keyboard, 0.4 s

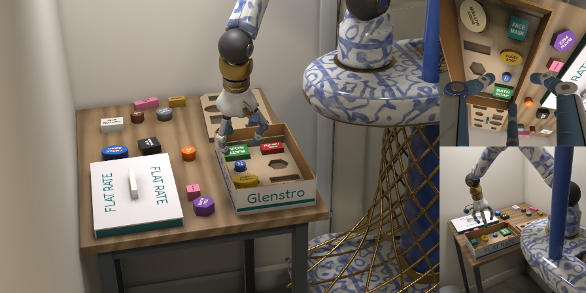R 3 833 1490, -2 99 15, -99 -3 11, 69, tips 0 -43 147, 37 21 147, -37 21 147. Base. Camera 959, -2 50 87, 100 5 0

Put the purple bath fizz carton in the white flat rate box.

> a44 f7 s56 k4 q27 l3
